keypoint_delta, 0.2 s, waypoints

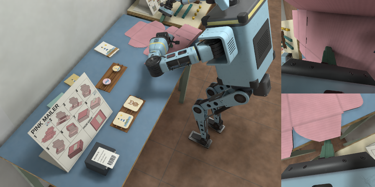R 158 1250 1788, -42 81 -40, -76 -8 64, 0. L 219 1225 1468, 38 77 51, -45 64 -62, 0. Base. Camera 2041, 0 77 64, 100 0 0

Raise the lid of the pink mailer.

R496503497498498498498498498 L499512502498501498498502498 B500500500
